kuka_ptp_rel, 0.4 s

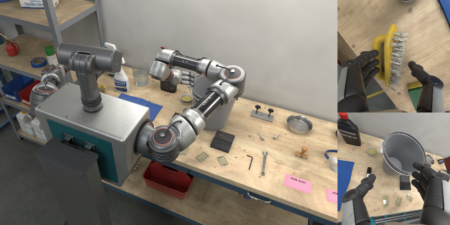R joints 104 25 -94 110 -126 98 -22, 597 -120 373, 72 -24 -65, 6 -91 40, 84, tips 0 -52 145, 23 51 147, 0 50 147, -23 50 147. L joints 64 43 -71 30 -98 64 -142, 691 546 54, 17 1 -98, -57 -81 -10, 67, tips 0 43 145, 23 -42 147, 0 -42 147, -23 -42 147. Torso joints 878. Base. Camera -516 -531 1213, 69 30 -66, 41 -91 2

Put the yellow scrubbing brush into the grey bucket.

R: GRIP(84.4)
L: PTP_REL {A1 -0.78, A2 -0.63, A3 0.11, A4 -0.96, A5 0.21, A6 -0.93, A7 -0.48}
L: GRIP(56.7)
L: SET_thumb({thumb_x 0.0, thumb_y -3.8, thumb_z -0.2})
L: SET_index({index_x 0.0, index_y 4.4, index_z -1.0})
L: SET_middle({middle_x 0.0, middle_y 3.7, middle_z -1.0})
L: SET_ring({ring_x 0.0, ring_y 3.7, ring_z -1.0})
